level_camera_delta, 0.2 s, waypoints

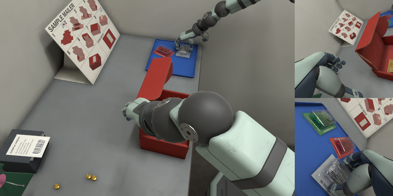R 200 721 1015, 0 100 0, -97 0 25, 45, tips 13 8 105, 18 67 105, 4 66 106, -11 67 102. L 6 452 336, 8 98 18, 65 9 -75, 70, tips 12 2 105, 18 -80 105, 3 -81 105, -11 -81 102. Base. Camera 1504, 1 73 68, 100 -2 0

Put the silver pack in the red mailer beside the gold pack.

R500494500500500500485t501515499i499491499m500495499r500498500 L500500500500500500500t500500500i500500500m500500500r500500500 B500500500
